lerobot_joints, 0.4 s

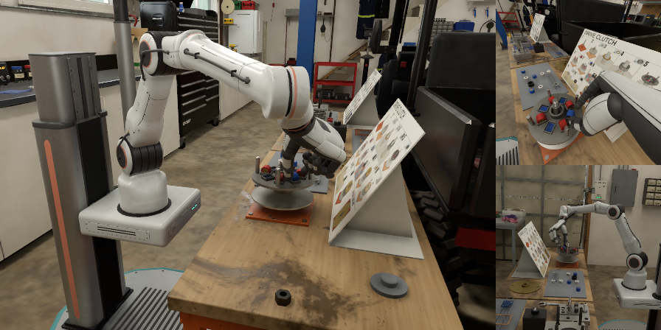R joints 35 26 76 6 116 -107, 564 -141 123, -30 40 -87, 76 65 3, 10, tips 21 43 177, 22 88 178, 9 62 105, -14 57 94, -30 55 84. Torso joints 317. Base. Camera 647 -954 419, -23 91 -33, 97 25 1
{"j1.pos": 34.9, "j2.pos": 25.8, "j3.pos": 76.1, "j4.pos": 6.0, "j5.pos": 116.2, "j6.pos": -107.1, "grip.pos": 8, "thumb_x.pos": 21.2, "thumb_y.pos": 43.4, "thumb_z.pos": 176.9, "index_x.pos": 21.9, "index_y.pos": 88.4, "index_z.pos": 177.7, "middle_x.pos": 8.8, "middle_y.pos": 61.6, "middle_z.pos": 105.2, "ring_x.pos": -14.1, "ring_y.pos": 57.0, "ring_z.pos": 93.5, "little_x.pos": -30.2, "little_y.pos": 55.4, "little_z.pos": 84.4, "t1.pos": 317.2, "forward.pos": 0.0, "left.pos": 0.0, "turn_left.pos": 0.0}

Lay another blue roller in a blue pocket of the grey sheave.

{"j1.pos": 35.1, "j2.pos": 26.9, "j3.pos": 67.7, "j4.pos": 2.0, "j5.pos": 124.3, "j6.pos": -106.6, "grip.pos": 7, "thumb_x.pos": 21.2, "thumb_y.pos": 43.9, "thumb_z.pos": 176.9, "index_x.pos": 21.6, "index_y.pos": 88.7, "index_z.pos": 177.7, "middle_x.pos": 8.7, "middle_y.pos": 61.5, "middle_z.pos": 105.3, "ring_x.pos": -14.1, "ring_y.pos": 56.6, "ring_z.pos": 92.9, "little_x.pos": -30.0, "little_y.pos": 55.3, "little_z.pos": 83.7, "t1.pos": 317.2, "forward.pos": 0.1, "left.pos": 0.1, "turn_left.pos": 0.0}
